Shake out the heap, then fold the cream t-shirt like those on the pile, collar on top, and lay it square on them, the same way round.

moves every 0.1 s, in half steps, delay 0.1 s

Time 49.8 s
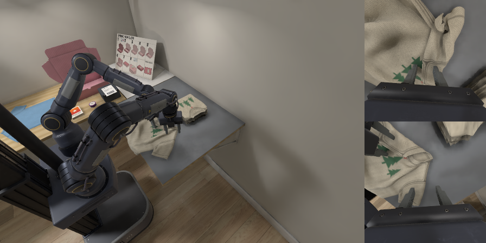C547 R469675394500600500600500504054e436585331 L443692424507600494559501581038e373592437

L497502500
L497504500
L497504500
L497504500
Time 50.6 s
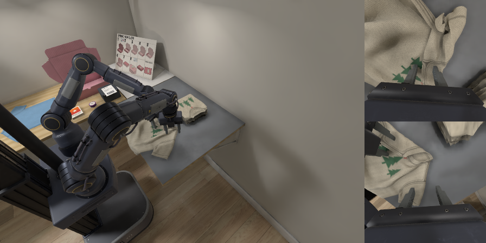C547 R469675394500600500600500504054e436585331 L443693424508600494559500581039e373592437

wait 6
L499500501500500500492
L500500503
L501500504499500499490
L501500504499500499490
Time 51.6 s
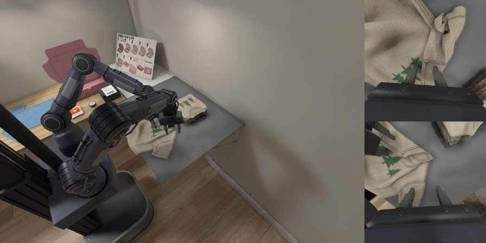C547 R469675394500600500600500504054e436585331 L443692424507600494559501581037e373592437

L501500504500500500490
L500500506500500500490
L500500506500500500490
L500500506
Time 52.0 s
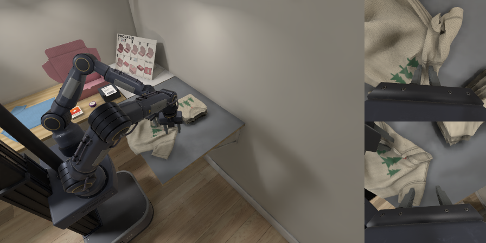C547 R469675394500600500600500504054e436585331 L444692425508600494559501581017e373592437

L503502506500500500495
L503500506500500500495
L503500506
hold
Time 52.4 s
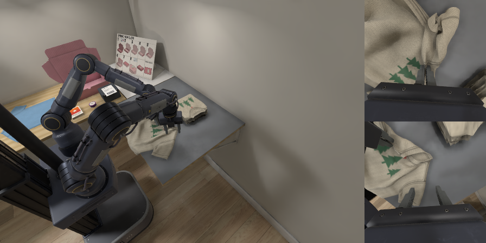C547 R469675394500600500600500504054e436585331 L444692426508599494559501581004e373593438

hold
L497500500500500500490
hold
hold
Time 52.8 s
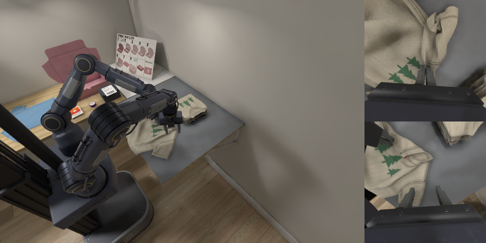C547 R469675394500600500600500504054e436585331 L445692427507600493559501581003e373593438

R499504501503498500503 L499494501
R498510504506498500493 L498484504501502499500
R498518507508496500500 L501476510
R498522510511496500486 L501470513
R500528508511494500500 L504470516499502499500
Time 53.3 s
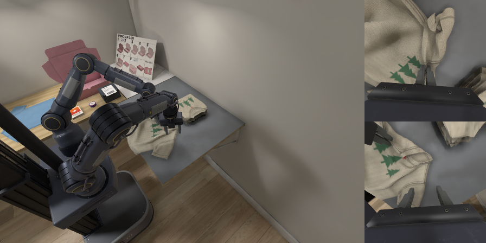C547 R470677395499600503600500506057e436586330 L445690428508600494560500580003e372592438

R500530508511494500500 L505472517497504497500
R498532507 L507476519497512494500
R496532504503500500496 L505478520497518494500
R496530504500500500500 L507482521494520494500
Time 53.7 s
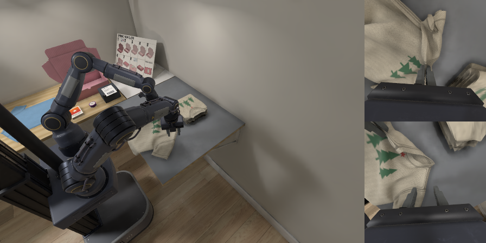C547 R470684397499599510600500510043e439588330 L446684431510599492563500578003e370592440

R496528504 L508486520494520494500
R496524504 L505492517496516496500
R496516504 L504496513497510497500
hold
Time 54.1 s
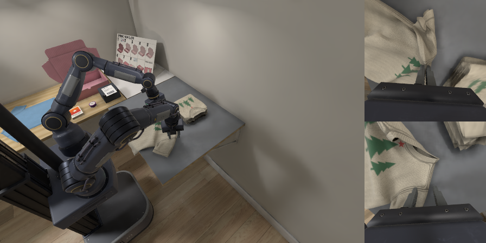C547 R469690398498599510600501510039e441590332 L448682436512599488572500569003e369593445

hold
R499498499
hold
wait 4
R504500510
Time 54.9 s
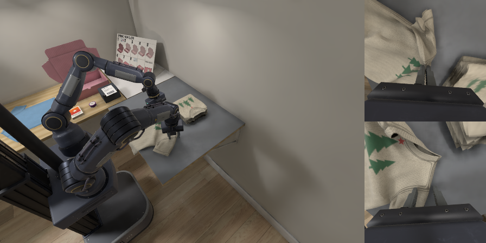C547 R469691398498599510600501510039e441590332 L448682436512598487574500568003e369594446

R508500520
R509500521
R505500514
R501504507
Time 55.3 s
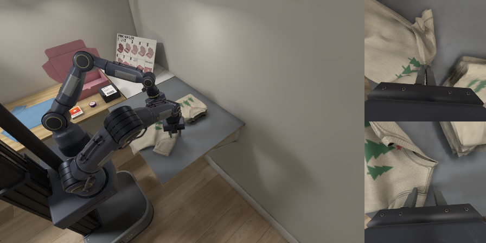C547 R471691401498599510600501510039e442592335 L448682436512598487574500568003e369594446

R498506504
hold
hold
R497500500
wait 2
R499498499
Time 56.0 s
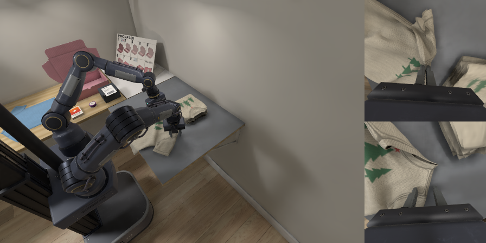C547 R471692402498599510600501510039e443593336 L448682436512598487574500568003e369594446

hold
R499500499
R497504500
R497504500
R499504501
hold
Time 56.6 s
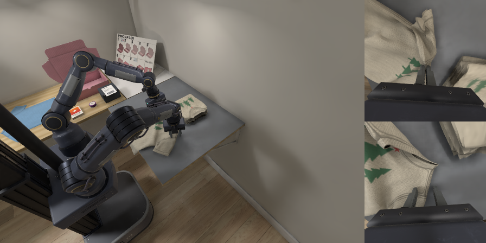C547 R471693402498599510600501510039e443593336 L448682436512598487574500568003e369594446

hold
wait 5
R496502498501500499492
R494502500501500499484
R492502500
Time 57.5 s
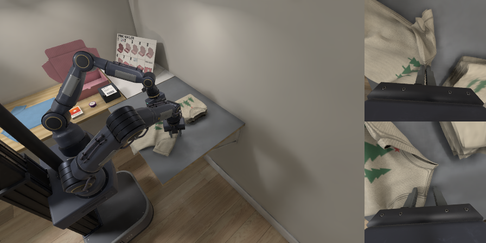C547 R471693402498599510600501510038e443593336 L448682436512598487574500568003e369594446

R494502500499500499484
R494502500
R494502500500500500492
R493502498
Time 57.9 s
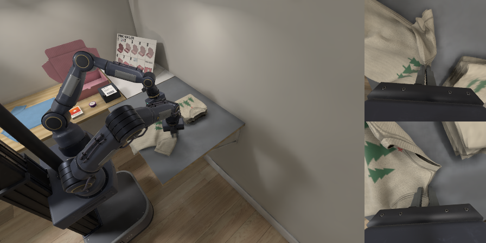C547 R470693402499600509600501510009e443593336 L448682436512598487574500568003e369594446

R496502498501500499495
R493502498
hold
hold
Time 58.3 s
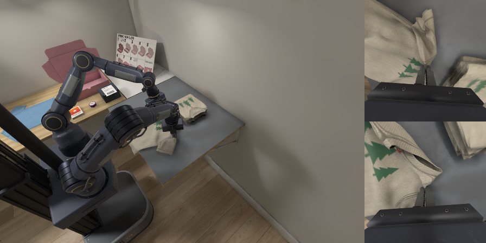C547 R469693402499599510600500510003e442592336 L448682436512598487574500568003e369594446

R496502498
hold
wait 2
R499492499500494500500 L497496500500504500500
R497480497501486501500 L497494500503506500500
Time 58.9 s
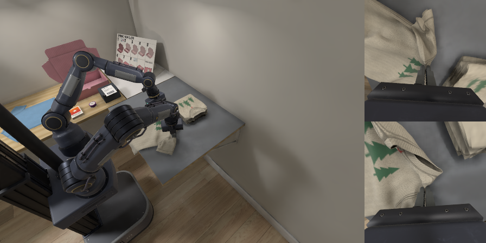C547 R469693402499599510600500510003e442592336 L448682436512598487574500568003e369594446

R499466499501478501500 L494488500503508500500
R497454500501472501500 L492480500501508501500
R496444501503468500500 L490472501501510501500
R494436500503466500500 L489466503501512501500
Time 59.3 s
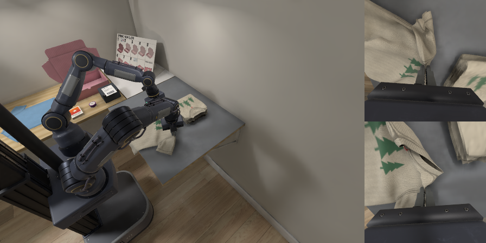C547 R468687402496599511597501524003e442591333 L447680436511599487577500564003e368593445

R493430498503464500500 L487460501501512501500
R492430500503464500500 L484456501501512501500
R493424501503470497500 L483450500504508499500
R491424503504480496500 L480444499506504494500
